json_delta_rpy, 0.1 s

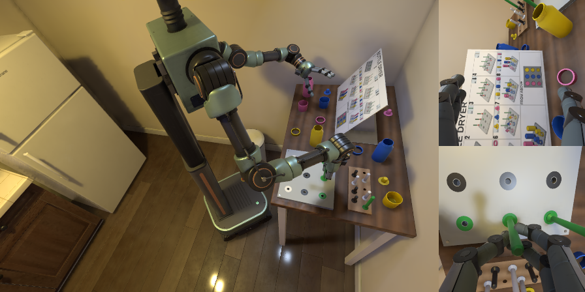R 407 -409 88, 5 12 -99, 65 75 12, 0, tips 0 -8 145, 12 11 147, -12 -1 143. L 639 -37 215, 16 -89 -44, -35 36 -87, 126, tips 0 75 145, 12 -74 147, -12 -74 147. Base. Camera -36 -755 994, 7 63 -77, 90 -37 -23

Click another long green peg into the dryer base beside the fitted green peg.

{"right": {"position": {"x": 0.0, "y": -0.3, "z": -1.1}}}
